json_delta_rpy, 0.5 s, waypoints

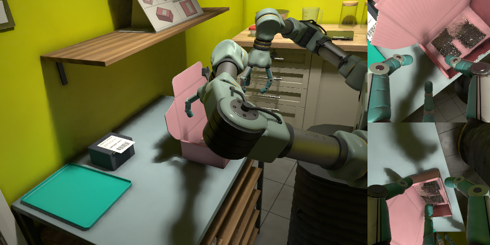R 459 -160 987, 18 7 -98, -61 79 -5, 67, tips 0 -42 146, 36 21 146, -36 21 146. L 527 124 984, 43 -15 -89, -26 -96 4, 68, tips 0 42 146, 36 -21 146, -36 -21 146. Base. Camera 159 848 1413, 46 -75 -48, -87 -48 -8

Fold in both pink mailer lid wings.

{"right": {"position": {"x": 61.3, "y": -13.7, "z": 29.3}, "rotation": {"roll": -3.2, "pitch": -10.1, "yaw": 34.4}, "thumb": {"thumb_x": 0.0, "thumb_y": 0.4, "thumb_z": 0.0}, "index": {"index_x": -0.5, "index_y": 0.0, "index_z": -0.1}, "middle": {"middle_x": 0.3, "middle_y": 0.0, "middle_z": -0.1}}, "left": {"position": {"x": 12.1, "y": 43.4, "z": 30.8}, "rotation": {"roll": -10.4, "pitch": 12.0, "yaw": 11.5}, "thumb": {"thumb_x": 0.0, "thumb_y": 0.1, "thumb_z": 0.0}, "index": {"index_x": 0.0, "index_y": -0.1, "index_z": -0.1}, "middle": {"middle_x": -0.4, "middle_y": 0.1, "middle_z": -0.3}}}
